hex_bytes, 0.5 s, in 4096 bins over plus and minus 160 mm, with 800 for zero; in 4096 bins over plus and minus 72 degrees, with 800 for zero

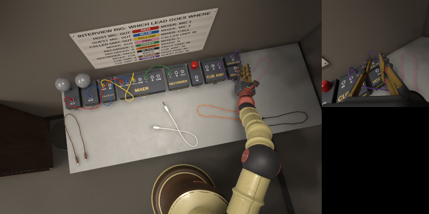R 438 1159 466, 11 34 93, 94 25 -21, 26. Base. Camera 1294, -1 98 21, 100 1 0

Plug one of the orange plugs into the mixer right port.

7F68CA6316B97739CCCE1800800800
